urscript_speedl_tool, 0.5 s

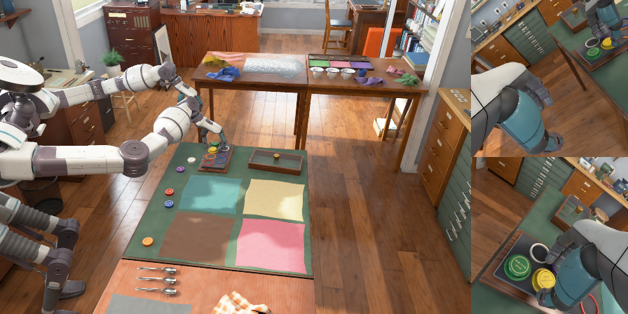R -115 994 1623, -1 100 0, 99 1 -16, 49, tips 21 24 153, 30 94 154, 6 92 154. L -259 925 1884, 0 100 1, -99 0 15, 54, tips 22 -21 154, 30 -95 155, 6 -96 154. Base. Camera 1849, 0 55 84, 100 0 0

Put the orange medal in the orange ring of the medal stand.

speedl(in_tool([0.000, 0.000, -0.035, 0.00, 0.00, 0.00]), a=5) # right
rq_move(151) # right
set_thumb([0.000, 0.000, 0.000]) # right
set_index([0.000, -0.004, 0.000]) # right
set_middle([0.000, 0.000, 0.000]) # right
speedl(in_tool([0.000, 0.000, 0.000, 0.00, 0.00, 0.00]), a=5) # left
rq_move(138) # left
set_thumb([0.000, 0.000, 0.000]) # left
set_index([0.000, 0.000, 0.000]) # left
set_middle([0.000, 0.000, 0.000]) # left
set_base([0.000, 0.000, 0.000])
